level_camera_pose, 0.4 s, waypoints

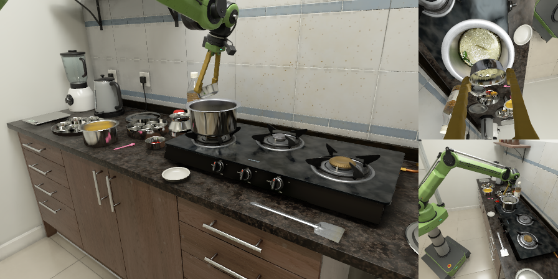R -17 196 1055, -25 95 18, -60 0 -80, 85. Camera 472, -1 35 94, 100 3 0
R496549514475595518440500420085

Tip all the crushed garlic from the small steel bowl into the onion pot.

R496549513477596516440499420067
